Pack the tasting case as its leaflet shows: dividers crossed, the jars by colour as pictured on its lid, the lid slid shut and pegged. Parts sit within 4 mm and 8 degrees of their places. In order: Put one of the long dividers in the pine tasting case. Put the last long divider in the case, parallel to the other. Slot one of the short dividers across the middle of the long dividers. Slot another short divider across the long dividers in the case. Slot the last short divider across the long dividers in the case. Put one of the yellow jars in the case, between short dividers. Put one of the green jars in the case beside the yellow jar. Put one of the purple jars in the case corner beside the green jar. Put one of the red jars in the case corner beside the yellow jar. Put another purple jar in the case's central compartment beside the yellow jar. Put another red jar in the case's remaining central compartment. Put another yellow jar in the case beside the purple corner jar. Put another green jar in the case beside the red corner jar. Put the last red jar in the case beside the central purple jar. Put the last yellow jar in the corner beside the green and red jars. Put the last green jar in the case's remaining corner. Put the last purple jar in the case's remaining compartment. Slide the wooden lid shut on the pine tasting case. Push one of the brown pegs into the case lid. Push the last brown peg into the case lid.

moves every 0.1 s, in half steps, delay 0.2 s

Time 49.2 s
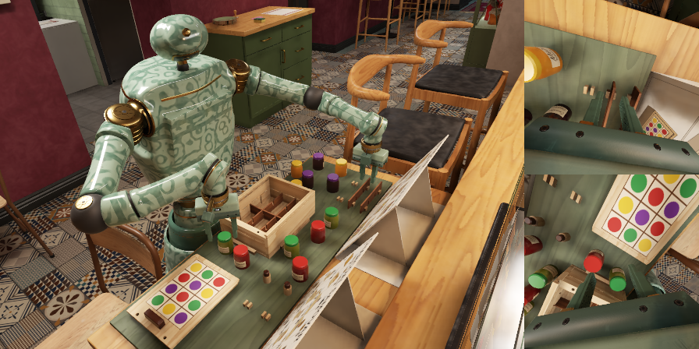C533 R460674434497600498401497489058e392627412 L583693522502600499577498436030e541634580

L498512500
L498504500
hold
hold
L500500502500500500470
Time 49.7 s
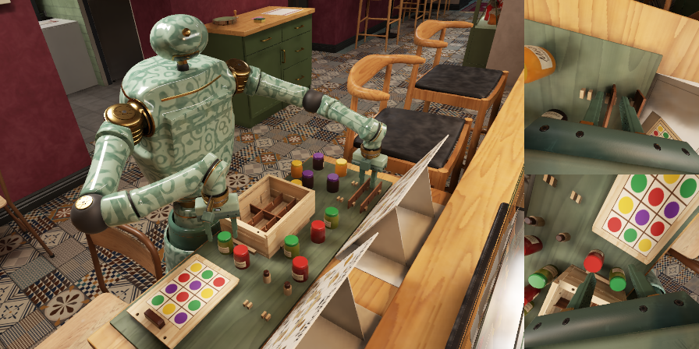C533 R460674434497600498401497489058e392627412 L582697522502600499577498436030e541635580

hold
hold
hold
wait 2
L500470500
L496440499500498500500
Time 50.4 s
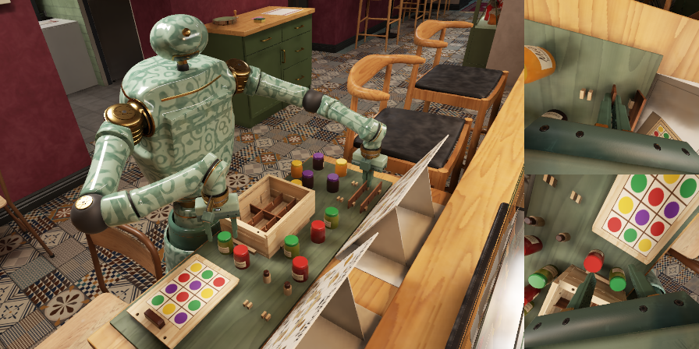C533 R460674434497600498401497489058e392627412 L582697522502600499577498436004e541635580

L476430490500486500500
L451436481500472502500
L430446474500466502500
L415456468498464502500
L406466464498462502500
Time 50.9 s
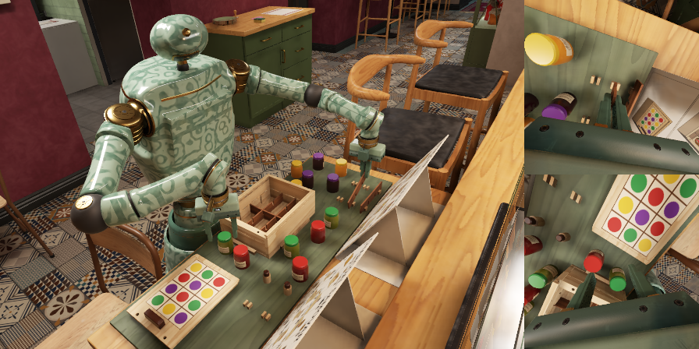C533 R460674434497600498401497489058e392627412 L578684520503600499583497444005e543630583

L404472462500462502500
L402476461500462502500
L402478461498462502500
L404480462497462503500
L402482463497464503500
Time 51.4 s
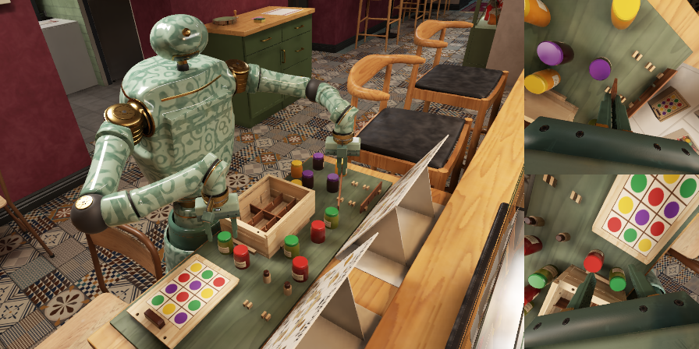C533 R460674434497600498401497489058e392627412 L551675510504600499598496479004e544624581

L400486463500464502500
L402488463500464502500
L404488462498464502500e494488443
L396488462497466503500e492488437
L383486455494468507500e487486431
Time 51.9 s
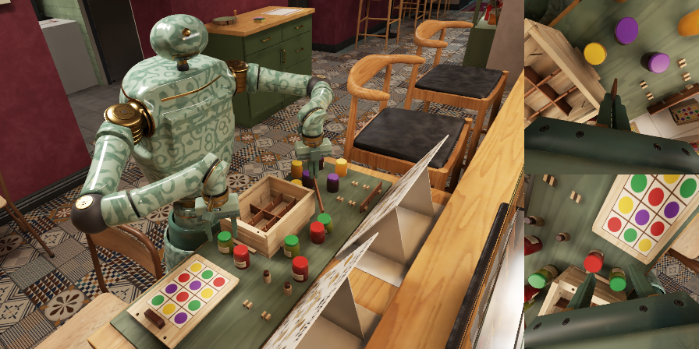C533 R460674434497600498401497489058e393627412 L529671501505600499599495511004e545620572

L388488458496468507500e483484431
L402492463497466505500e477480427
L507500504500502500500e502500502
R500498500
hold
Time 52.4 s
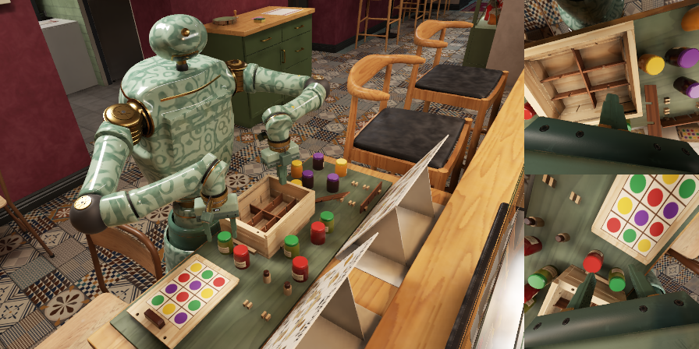C533 R460674434497600498401497489058e392627412 L502668490505600499590496544000e540614553

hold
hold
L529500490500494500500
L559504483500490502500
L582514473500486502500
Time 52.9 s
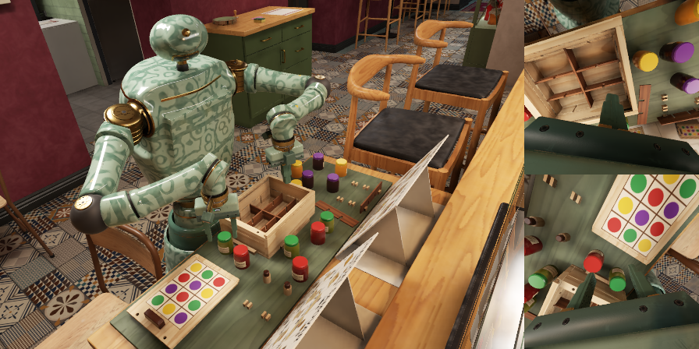C533 R460674434497600498401497489058e392627412 L508669492506600499593495537000e542616557

L593524470502484502500
L599532471502484502500
L601536472500484502500
L597540471500484500500
L597544471500484500500
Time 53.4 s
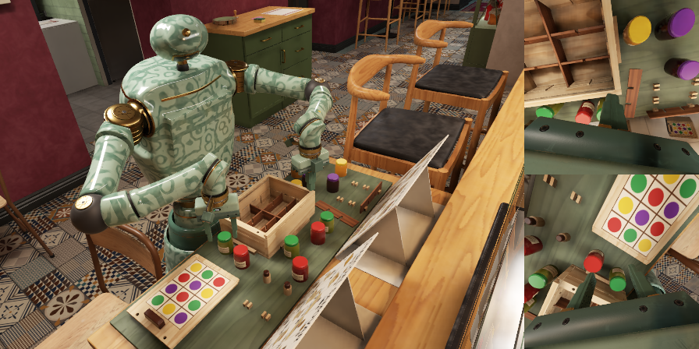C533 R460674434497600498401497489058e392627412 L532674485503600501587497550000e541620557

L584548472500484500500
L573550477500486500540
L549546484498490500540
L528536492498492498540
L513520497498496498540
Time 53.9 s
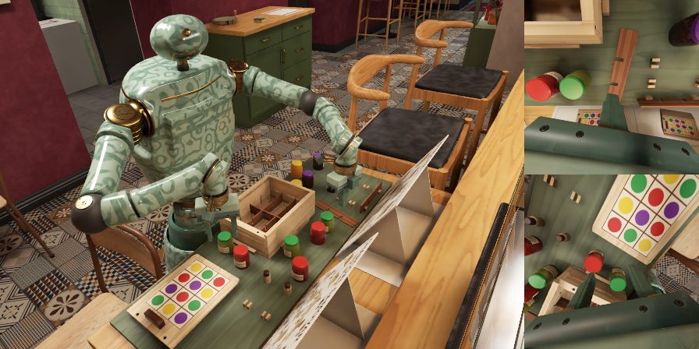C533 R460674434497600498401497489058e393627412 L554687477500600502579498561000e535626546

L502506498498498498540
L498500500498500500540
L500498502500500500519
hold
hold
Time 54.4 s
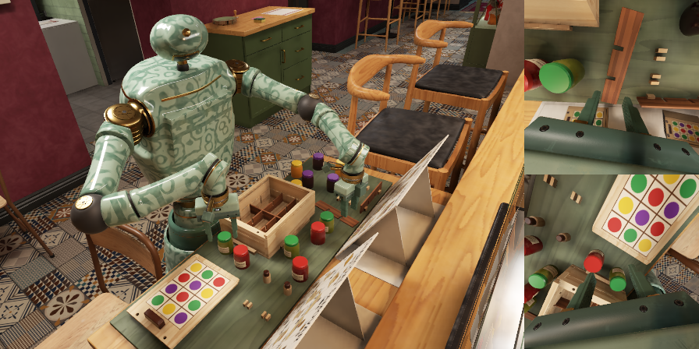C533 R460674434497600498401497489058e392627412 L556691476501600501577498563040e534628545

hold
hold
hold
L498498498
hold
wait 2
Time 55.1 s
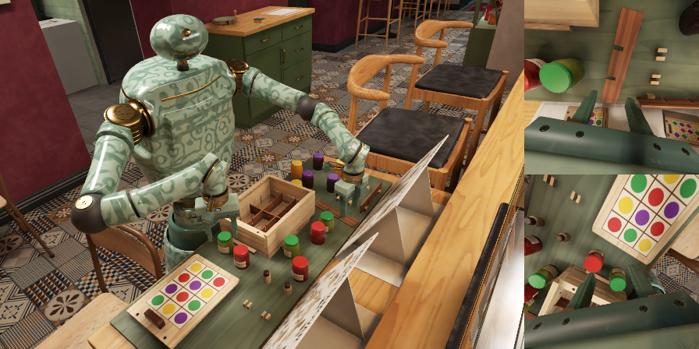C533 R460674434497600498401497489058e392627412 L556691476501600502577498563050e534627545

L500516500
L500532500498502500500
L500538500
L500532500
L500526500
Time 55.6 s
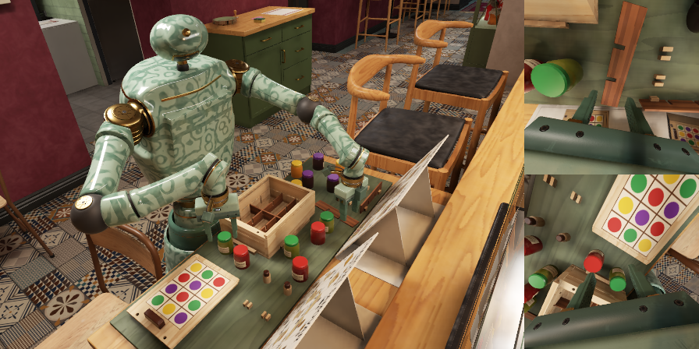C533 R460674434497600498401497489058e392627412 L556695476501600501578499563050e533629544

L498522500
L500514502
hold
hold
L500504500500500500460
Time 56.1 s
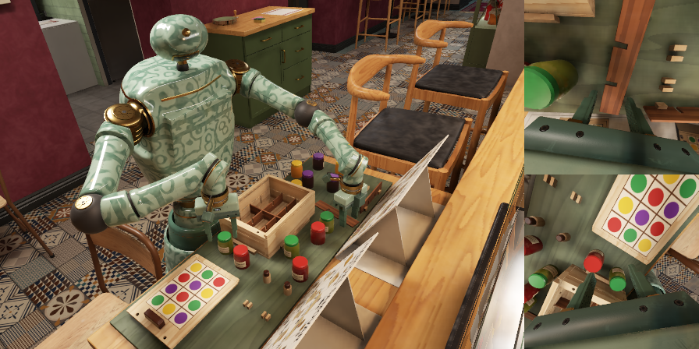C533 R460674434497600498401497489058e392627412 L556700476501600501578498563050e531632543

L500504500500500500460
L500504502500500500465
hold
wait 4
R522490511503488495472 L498480502
R544482522508476490500 L498456502498504498500
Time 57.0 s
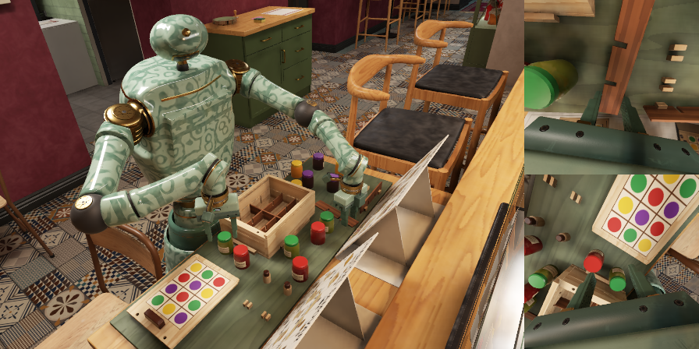C533 R460674434497600498401497489058e392627412 L556700476501600501578498563035e531632543

R553478528511470486500 L500446500495516493500
R553476530512468484500 L496454499492528490500
R553478530512468484500 L492460498491532488500
R553478530511470486500 L488462499491532486500
R553478530511470486500 L484466500491532486500
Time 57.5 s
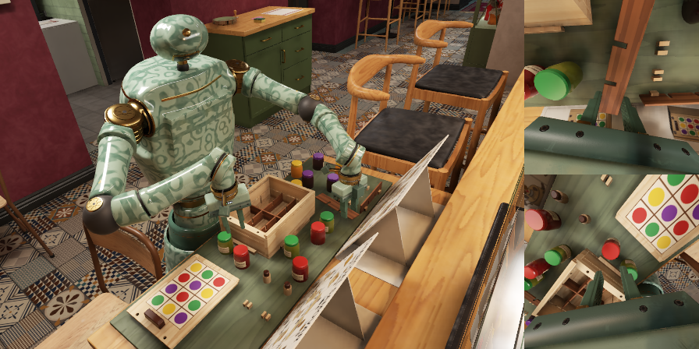C533 R470670439506600505405507469030e399629413 L556691476506600497584496554035e535629548

R553476528512470484500 L478466499491534486500
R551478528512470484500 L473468500491532486500
R549478528511470486500 L473470500491532486500
R551478528511470486500 L471472500491534486500
R551476528512470484500 L469474499491534486500
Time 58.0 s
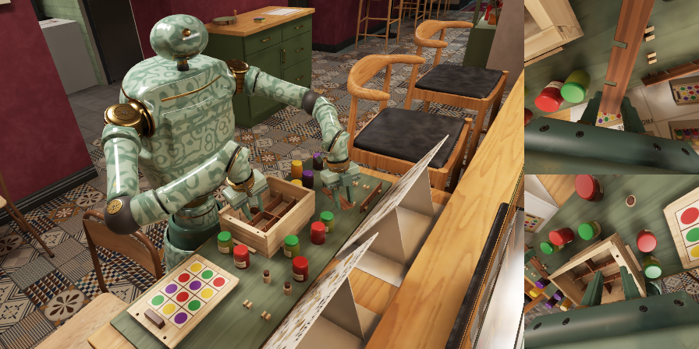C533 R487664448516596521422525443030e412633416 L550681476518597483596486524035e540627559

R551476530512470484500 L467476499489532485500
R549478529512470484500e547514527 L467478499489532485500
R549478529509470486500e549512529 L467478501491532488500
R551478530509470486500 L465478500491534486500
R550476532512470484500 L463480500491534486500
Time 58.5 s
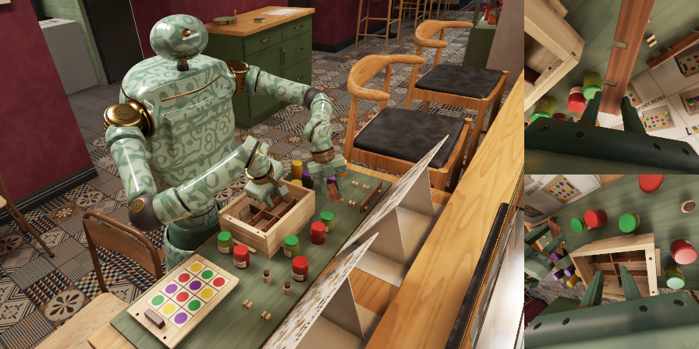C533 R501658456520591536445541428030e425636423 L542675476524592468596473496035e542628566

R548476531512470484500 L463482500491534486500
R539480525509476488500 L463482500489532485500
R531484519506482491500 L461480499489532485500
R516490510503490495500 L461480499491532486500
L459482499491534486500
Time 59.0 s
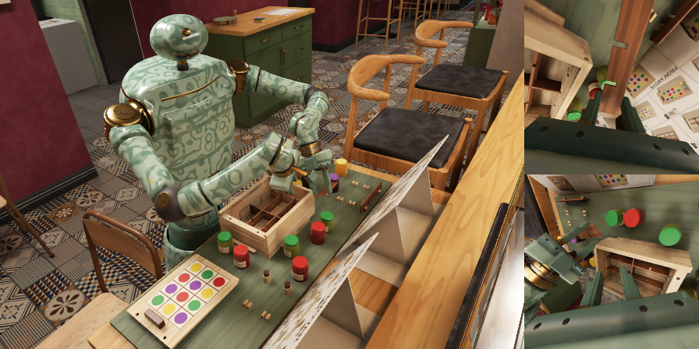C533 R514653463519585550470553421030e437635430 L533670476524585452586459470035e542629571

L459484501491534486500
L459486501489532485500
L459486501489532485500
L459484501491534486500
L459486501491534486500
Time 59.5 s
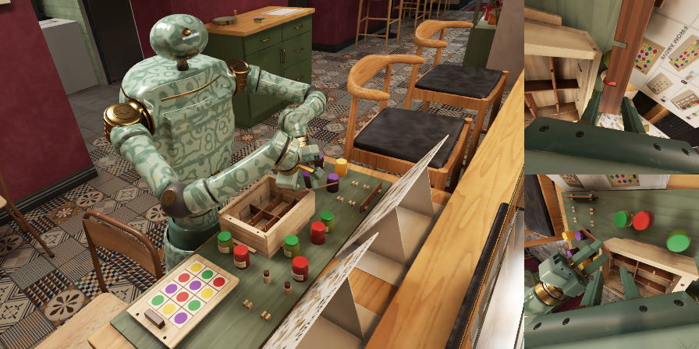C533 R515652464519584551473555421030e438635430 L524666476519578440569446452035e542630575

L457486500489534485500
L457488500489534485500
L459488501491532486500
L458488503491532488500
L456488504489534485500
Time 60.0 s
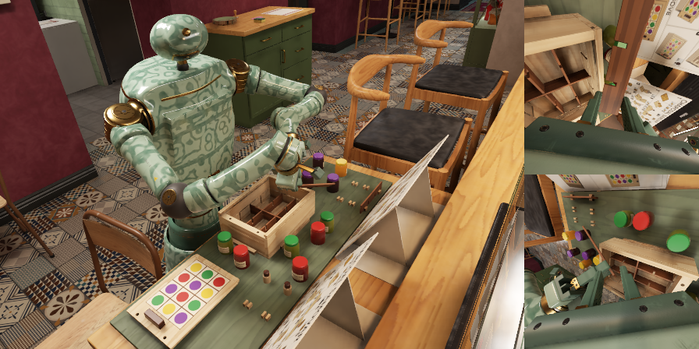C533 R515652464519584551473555421030e438635430 L512663477507569428541432439035e542632579

L456490504489534485500
L456490502491532486500
L454492504491532486500
L454492504489534485500
L456494504489534485500
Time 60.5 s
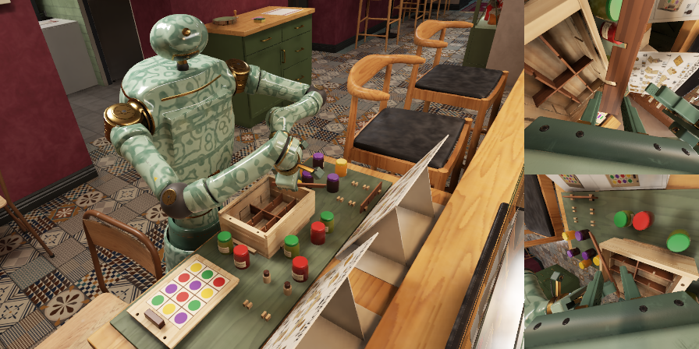C533 R515652464519584551473555421030e438635430 L501660477493562422512423438035e542632581

L456496504491532486500
L458500505491530488500
L464502504492528490500
L481502504495516493500
L493500503498506498500
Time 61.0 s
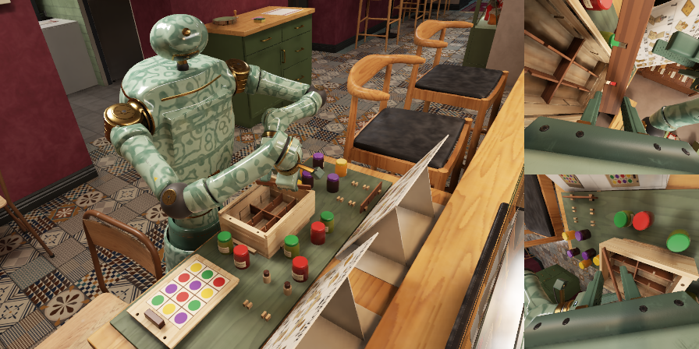C533 R515652464519584551473555421030e438635430 L490659478477556421484417446035e542632580

hold
hold
R503516507
R506530512
R505534515
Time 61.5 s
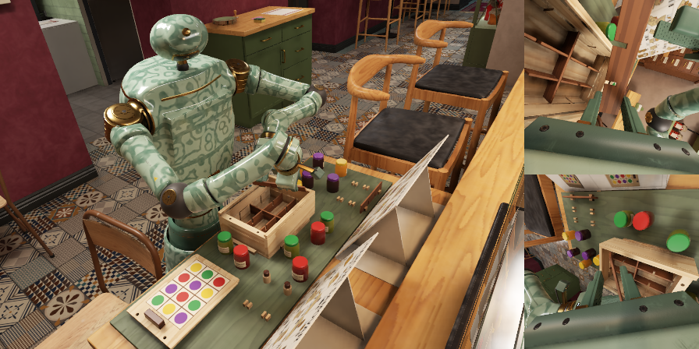C533 R515652464519584551473555421030e438635430 L488660479474556421480417448035e542632581

R504530517
R502522517
R503518515
hold
hold
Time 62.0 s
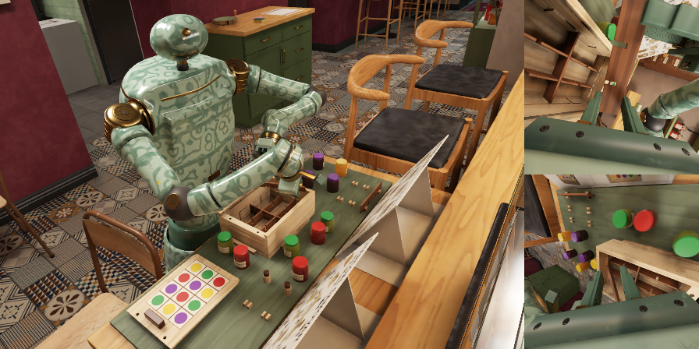C533 R516660468519584551473555421030e438641434 L488660479474556421480417448035e542632581

hold
R500500500500500500470
hold
hold
hold
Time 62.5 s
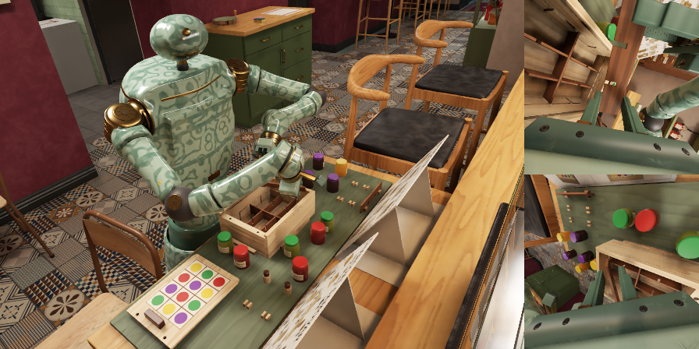C533 R517661469519584551473555421004e439641434 L488660479474556421480417448035e542632581

hold
hold
L498498500500500500521
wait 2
R498498502 L500500502
L504492511
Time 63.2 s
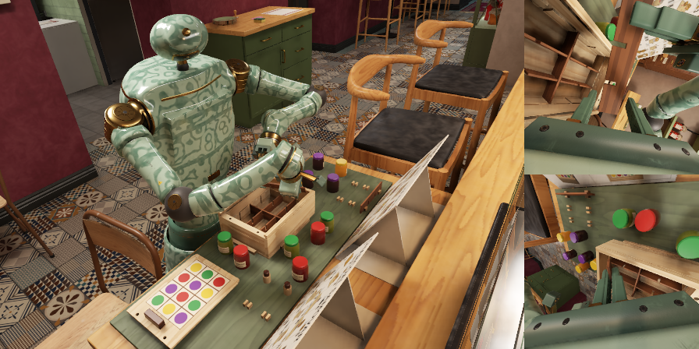C533 R517661469519584551473555421004e439641434 L488660478474556421480417448056e542632580

L508478528
L511468541
L513466544
L512472538
L508478528
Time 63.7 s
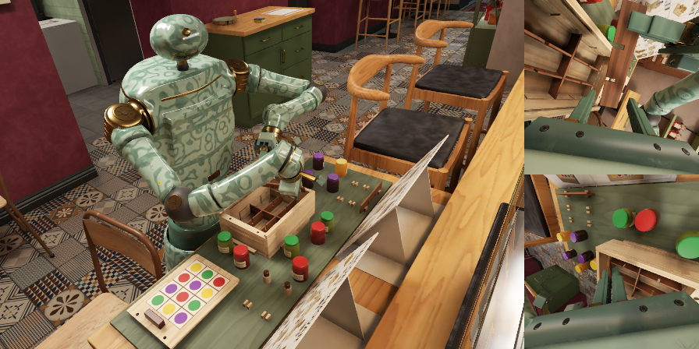C533 R517661469519584551473555421004e438641434 L490655485474556421480417448056e543627588

L504486517
hold
hold
hold
hold
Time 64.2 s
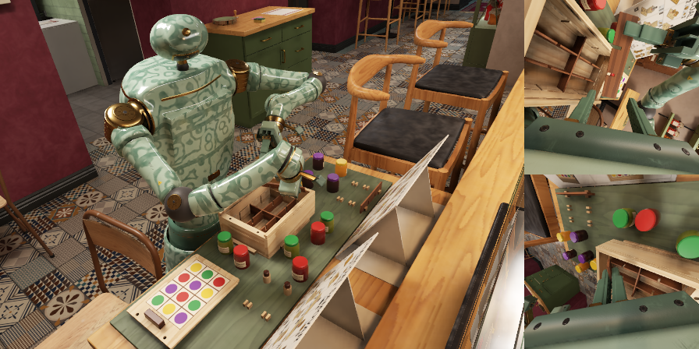C533 R517661469519584551473555421004e438641434 L492651490474556421480417448056e544624593

R500472500 L531510507508490502474
R500448502498502502500 L564520515517480506500
R499458514488508508500 L581526520521476507500
R496486526478514514500 L586528519523476507500
R495510532473516519500 L586530519523474505500
R495528532471516518500 L584530519523472505500
